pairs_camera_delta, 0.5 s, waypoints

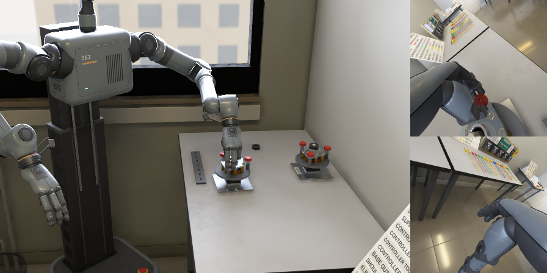R -440 210 1316, -1 92 40, 71 29 -64, 96, tips 17 -13 122, 29 106 123, 6 107 125, -18 107 121. L 86 100 1694, -1 92 40, -16 -40 90, 19, tips 16 -28 123, 25 -64 125, 6 -63 124, -13 -41 57. Base. Camera 883, 1 -92 -40

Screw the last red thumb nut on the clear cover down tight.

R: position x=+0 y=+0 z=+0 thumb thumb_x=+0 thumb_y=+0 thumb_z=+0 index index_x=+0 index_y=+0 index_z=+0 | L: position x=+0 y=+0 z=+0 rotation rx=-0.6 ry=+52.3 rz=+23.3 grip=-15 thumb thumb_x=+1 thumb_y=-10 thumb_z=-2 index index_x=-1 index_y=+8 index_z=-2 middle middle_x=+0 middle_y=+5 middle_z=-2 ring ring_x=+0 ring_y=-1 ring_z=-1 | base forward=+0 left=+0 turn_left=+0.0
